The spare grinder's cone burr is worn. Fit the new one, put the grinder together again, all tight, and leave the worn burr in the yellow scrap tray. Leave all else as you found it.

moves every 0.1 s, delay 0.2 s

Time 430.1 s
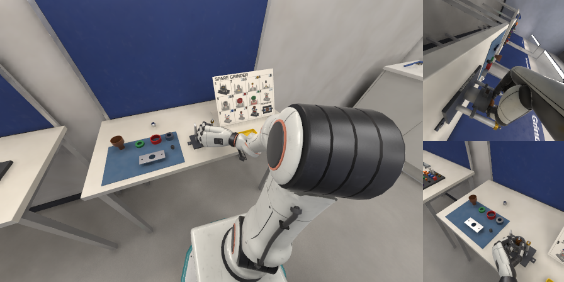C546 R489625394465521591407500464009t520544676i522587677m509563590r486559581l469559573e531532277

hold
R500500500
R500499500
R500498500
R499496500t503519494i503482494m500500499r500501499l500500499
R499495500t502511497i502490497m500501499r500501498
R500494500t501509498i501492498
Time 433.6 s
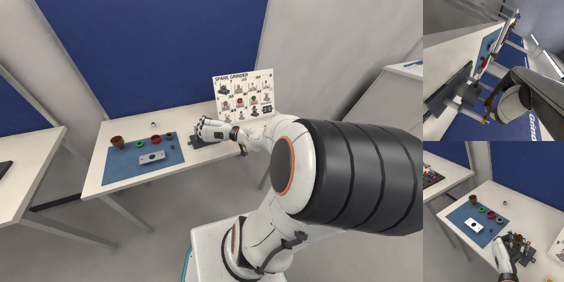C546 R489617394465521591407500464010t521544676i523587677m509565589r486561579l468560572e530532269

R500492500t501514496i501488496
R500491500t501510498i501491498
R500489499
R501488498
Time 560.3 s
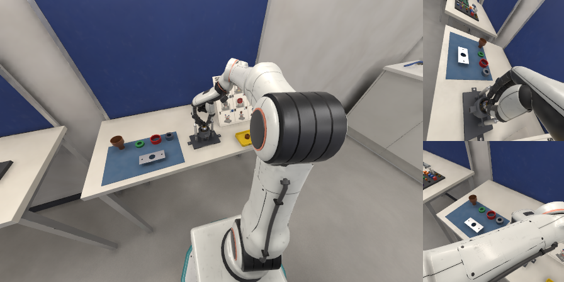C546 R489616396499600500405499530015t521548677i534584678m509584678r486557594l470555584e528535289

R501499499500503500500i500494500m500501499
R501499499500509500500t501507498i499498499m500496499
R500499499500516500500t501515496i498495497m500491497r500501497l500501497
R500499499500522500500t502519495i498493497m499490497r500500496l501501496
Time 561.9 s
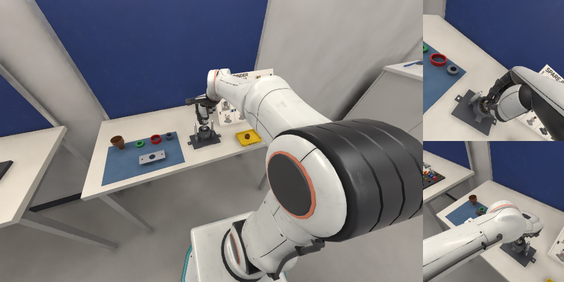C546 R489616396499600500466500594008t522551676i533579678m509581678r486559581l469559573e529532268

R500499500500517499500
R501499500500518500500
R501499500500520500500
R501499500500522499500
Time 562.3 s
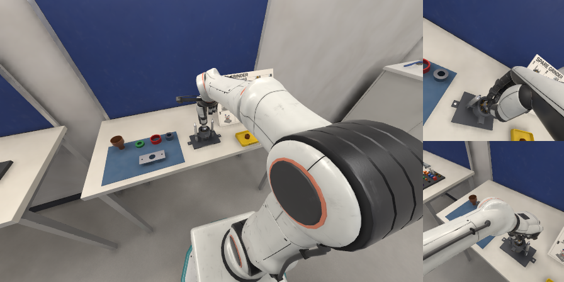C546 R488616396499600500490500599008t521551676i533579678m509581678r486561580l469559572e530532268

R501499499500523499500
R501499499500525499500
R501499500500524499500
R501499500499519499500
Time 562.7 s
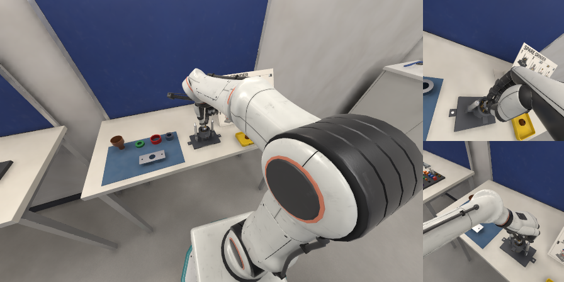C546 R488616396499600501522499598008t521551676i533579678m509581678r486561580l469559572e529532270

R501499500499511500500
R501499499499505500500
hold
hold
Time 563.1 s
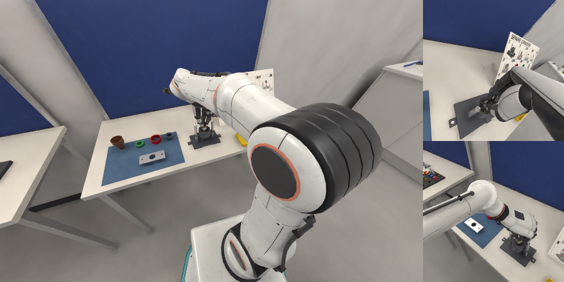C546 R488616397500600501549499587008t521551677i533579678m509581678r486561580l469559572e526532275

R502499499500499500500t501520493i498491496m499489495
Rt500507498i499497499m500496498
Rt500499500i500501500m500501500
Rt500499500i500501500m500501500
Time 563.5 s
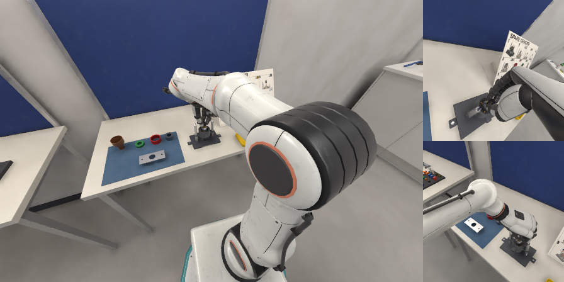C546 R488616397500600501550499587008t521551677i533579678m508581678r486561580l469559572e525532276

Rt500499500i500502500m500502500
R501500499t500499500i500502500m500502500
Rt499495500i500507500m500506500r500499502l500499502
Rt499494500i500509500r500500505l500500504
Rt500496500i500506500r500497508l501497507
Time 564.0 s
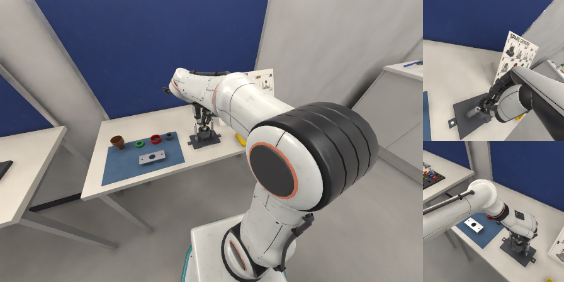C546 R489616397500600501550499587014t522548677i534582678m508584678r486561580l469559572e525532276

Rt500499500i500502500r500499504l501499504
R500499499500499500500t500501500r500496506l501498506
R500499499500494500500i500499500r500498505l501498504
R501499499500488500500l501498504
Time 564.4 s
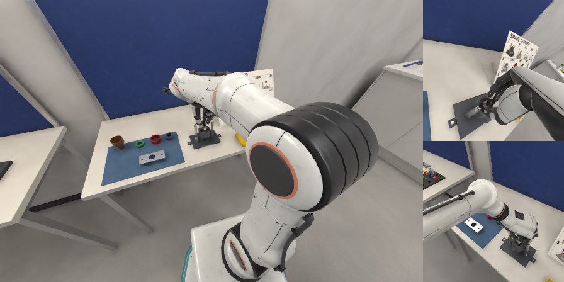C546 R489616397500600501549499587025t521543677i534590678m508589678r486559587l469557579e525532276

R502499500500481500500r500500503l500500502
R501498500500476500500r500501502l500500502
R501499499500475501500
R501499499501476501500
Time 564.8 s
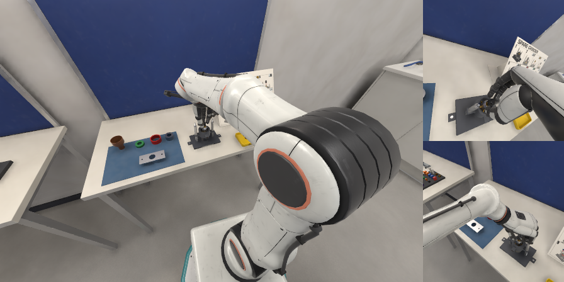C546 R488617396501600500529500596024t521543677i534589678m508589678r486557593l470555584e527532273

R502499500501478501500
R502498500501480501500
R502498499500482501500
R501499499500483501500
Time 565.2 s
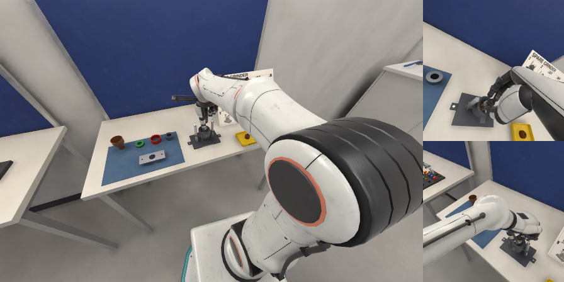C546 R488616396501600500494500600024t521543677i534589678m508589678r486557594l470555585e529532268

R501499499500484501500
R501499499500484501500
R501499500500484501500
R501500500500484501500
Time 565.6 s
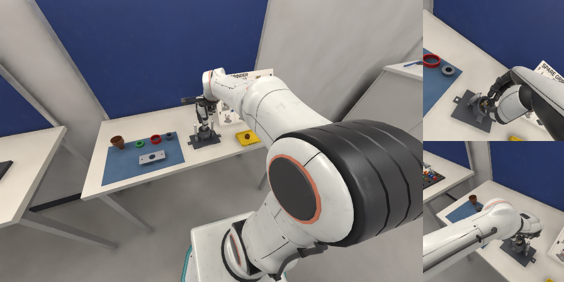C546 R489616396500600500469500595024t521543677i534589678m508589678r486557594l470555585e529532268

R501500500500483501500
R501499499500483501500
R501499500500482501500
R501499500500480501500
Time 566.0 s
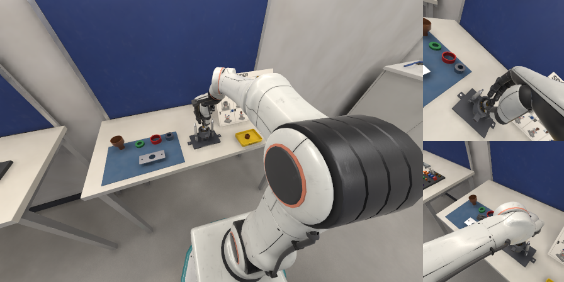C546 R489616396500600500446500584024t521543677i534589678m508589678r486557594l470555585e529532271

R501499500500478501500
R501500499499477501500
R501500499499476500500
R501500500499475500500
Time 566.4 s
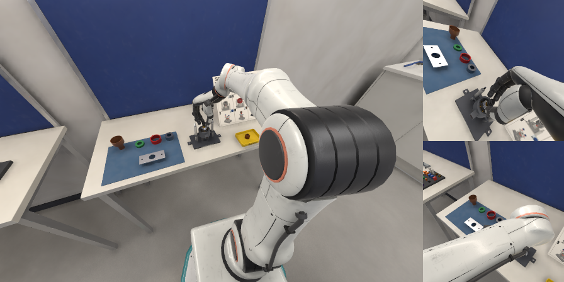C546 R489616396500600501426499567024t521543677i534589678m508589678r486557594l470555585e529532276

R501499500499479501500
R501500500499485501500
R501500499499492500500
hold
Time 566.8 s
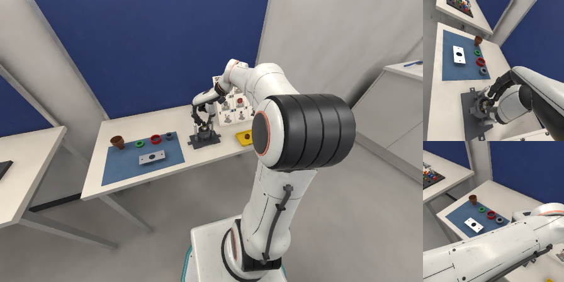C546 R489616396499600501407499537024t521543677i534589678m508589678r486557594l470555585e528534286

hold
Rt500504500i500497500m501497500
Rt500506500i500495500m501494500
Rt500506500i500495500
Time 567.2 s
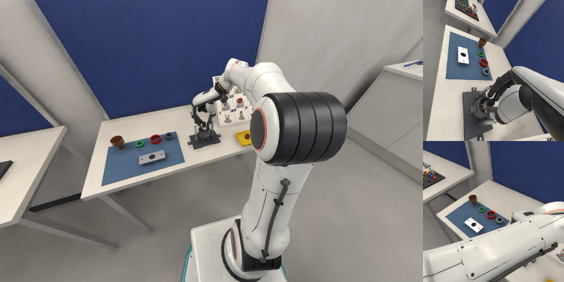C546 R489616396499600500405499530024t521544677i534589678m508589678r486557594l470555585e528535289

Rt500506500i500495500m500494500
Rt500501500i500495500m500499500
Rt500500499i500494500
R500500499500501500500i500494500
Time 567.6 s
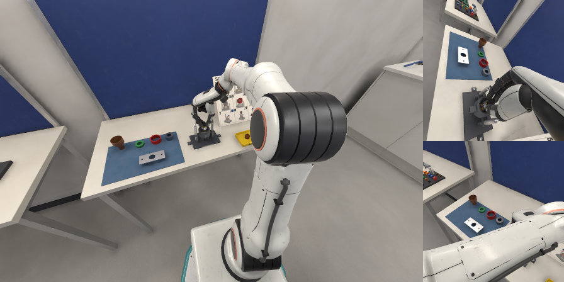C546 R489616396499600500405499530013t521549678i534582678m509583679r486557594l470555585e528535289

R501500499500506500500t501517495i499494497m499491496r500500498l500501498
R501499499500512500500t503530491i497490495m499486494r500500496l501500496
R501499499500519500500t503528491r500500496l501501496
R500499499501524500500t503529489i497488495m499485493r500500496l501501496
